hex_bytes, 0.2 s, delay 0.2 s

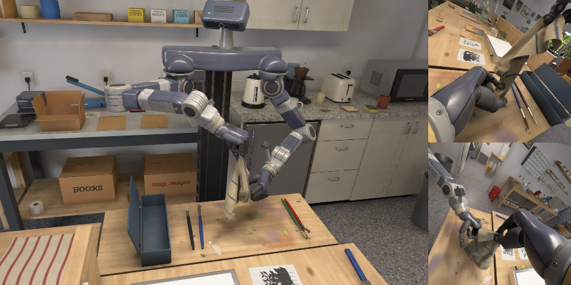R 109 484 892, 21 98 4, 97 -20 -15, 0, tips 15 42 125, 16 56 127, 7 45 63, -10 43 56, -22 42 51. L 133 660 931, -86 47 -18, -20 0 98, 11, tips 15 -28 124, 16 -65 125, 6 -44 74, -10 -41 66, -22 -39 60. Base. Camera 777, 2 44 90, 100 -5 0

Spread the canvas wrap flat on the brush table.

800800800800800800FEF800800800800800800800800800800800800800800800800800800800800800F647FB7E6800801825801800800800800800800800800800800800800
